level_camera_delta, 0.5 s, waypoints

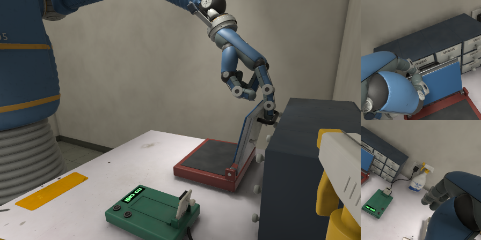R -356 -70 360, 0 100 0, 87 0 -50, 154, tips 26 -17 196, 37 167 199, 7 168 200, -22 168 194. L 143 150 614, -25 96 -13, -85 -15 50, 0, tips 56 -124 151, 51 -179 191, 9 -64 103, -18 -60 95. Camera 328, -1 29 96, 100 3 0

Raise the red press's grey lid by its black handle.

R500500500500500500500t500500500 L494449496498499497500t500500501i500502502m500500500r500500500
